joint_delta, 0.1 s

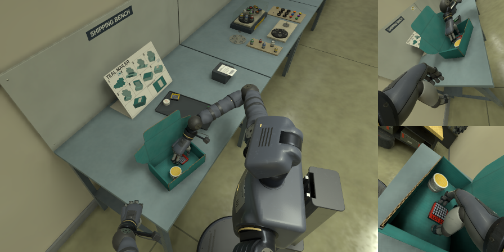R joints 30 77 -53 120 82 -41 -22, 411 -268 17, 0 0 -100, 57 82 0, 62, tips 15 7 124, 24 84 126, 6 86 125, -10 41 62, -22 40 55. L joints 122 40 -144 109 -13 18 98, 501 111 133, 14 -14 -98, -18 97 -17, 40, tips 14 -19 124, 21 -74 126, 4 -74 125, -13 -75 121, -27 -77 109. Torso joints 710. Base. Camera 214 411 1152, 14 -62 -77, -98 -22 -1

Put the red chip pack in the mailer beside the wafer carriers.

R500499500499500498500501t500501500i500502499m500502500r500500502l500500502 L500500500499500500500499t500500500i500501500m500501500r500500500l500500500
